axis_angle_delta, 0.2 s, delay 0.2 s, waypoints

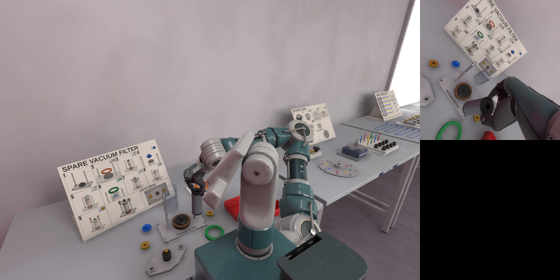R 414 -42 182, 5 -16 -99, 95 32 0, 22, tips 15 19 124, 15 69 125, 7 43 64, -9 41 58, -21 39 52. Base. Camera -204 253 657, 80 -47 -37, -51 -86 -2

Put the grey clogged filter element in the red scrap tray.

position: -2.7 -9.4 1.0; rotation: 0.02 0.01 1.00 3.5; gripper: 0.7; thumb: 0.1 1.5 -0.3; index: 0.2 -1.5 -0.4; middle: 0.0 0.1 -0.2; ring: -0.1 0.2 -0.2; little: 0.0 0.1 -0.1
base: 0.0 0.0 0.0
